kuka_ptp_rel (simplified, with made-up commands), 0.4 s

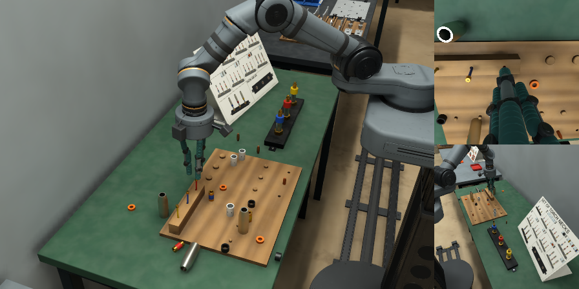R joints -14 -20 51 86 -13 48 -21, 569 283 117, 1 0 -100, 68 -73 1, 21. Torso joints 872. Base. Camera 165 1161 892, 29 -76 -58, -93 -36 0

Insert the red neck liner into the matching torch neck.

PTP_REL {A1 0.18, A2 -0.17, A3 2.19, A4 0.33, A5 0.83, A6 -2.99, A7 0.86}
